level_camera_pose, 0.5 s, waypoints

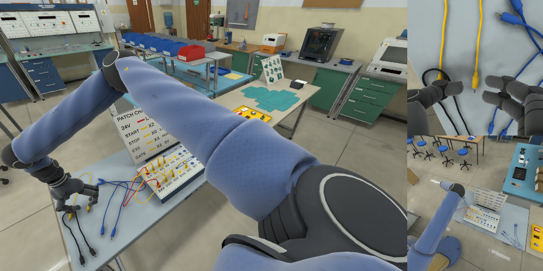R -540 728 399, 13 99 1, 88 -12 47, 33, tips 0 -31 158, 15 26 160, -15 23 160. Base. Head -44 38. Camera 757, 0 62 78, 100 0 0
R365682350513599501588488547033t500500500i500500500m500500500 B500500500 E500500

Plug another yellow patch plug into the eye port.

R365682350513599501588488547021t500509500i500493499m500495499
